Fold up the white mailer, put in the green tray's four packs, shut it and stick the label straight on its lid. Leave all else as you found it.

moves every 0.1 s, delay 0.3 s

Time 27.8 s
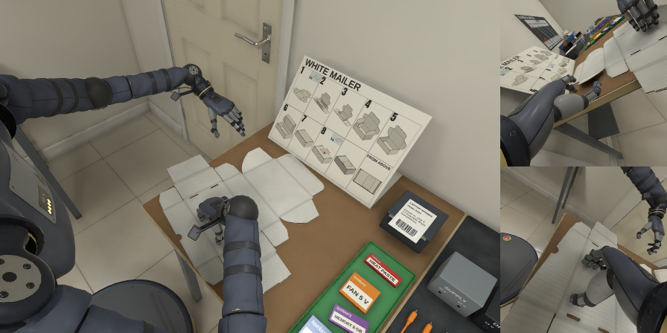C548 R475692362491600497446498584069t515504624i521589626m504588625r488590622l473591608e495643266 L481688457524595480427531561037t571412583i523361602m504359613r483376614l463404603e389639442

Rm498512502 L502513500t494498501r500493493l500496496
Rt501502500 L504532497
L505543493r500498498
L506541493
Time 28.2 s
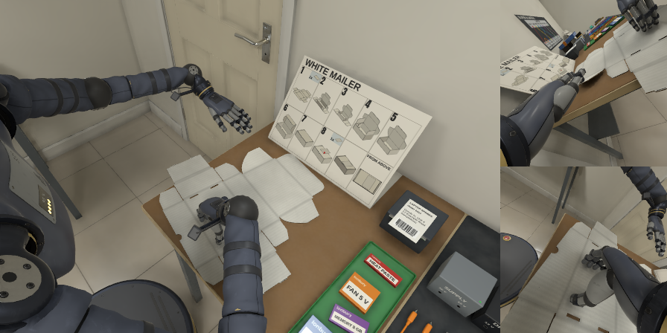C548 R475692362491600497446498584069t515505624i521589626m504588625r488590622l473591608e495643266 L481689457524595481427531561030t557397574i527356597m504348603r483357600l460378587e390639442

Rm498513502 L508530491
Rt501501501 L512515485
L514505481
L515502480
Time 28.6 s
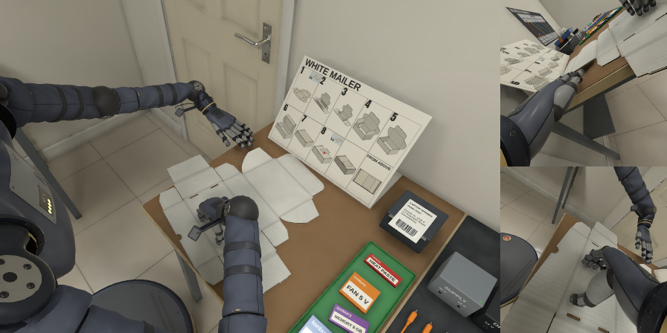C548 R475692362491600497446498584069t515505624i521589626m504588625r488590622l473591608e495643266 L483705453524595480427531560030t556396575i527356597m504347602r483355598l460377585e397643436

Rm498513502 L514501482
Rm498514502 L513501484e501501498
L513501485m500499500
L513500484
